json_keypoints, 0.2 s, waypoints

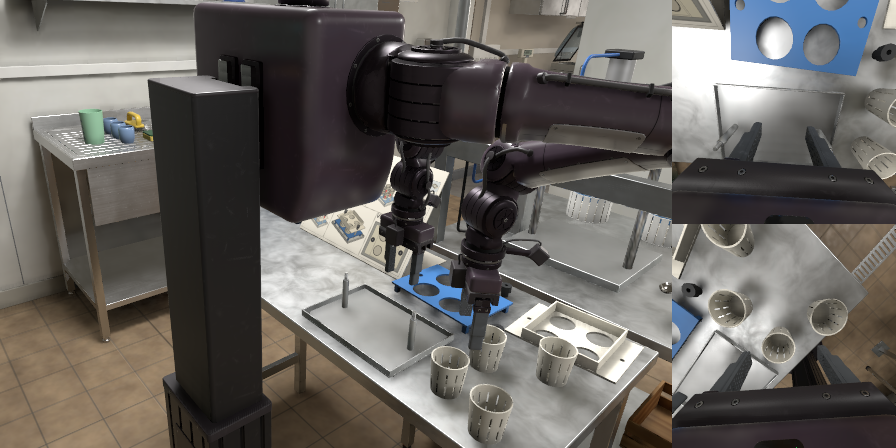R 256 -219 1011, 0 0 -100, -71 -71 0, 89. L 338 12 985, 0 1 -100, -1 -100 -1, 59. Base. Camera -416 -620 1501, 61 69 -39, 76 -65 4
{"right": {"points": [255.9, -218.9, 1130.8, 295.0, -180.1, 1011.0, 217.8, -257.6, 1010.6]}, "left": {"points": [338.2, 11.4, 1105.5, 337.7, -27.7, 985.3, 338.6, 51.7, 985.7]}, "base": [0.0, 0.0, 0.000]}

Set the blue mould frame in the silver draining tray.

{"right": {"points": [256.0, -218.1, 1131.0, 295.0, -179.3, 1011.1, 218.0, -256.9, 1010.8]}, "left": {"points": [388.0, 6.1, 1090.3, 387.0, -33.5, 970.3, 389.3, 45.8, 970.3]}, "base": [0.0, 0.1, 0.000]}
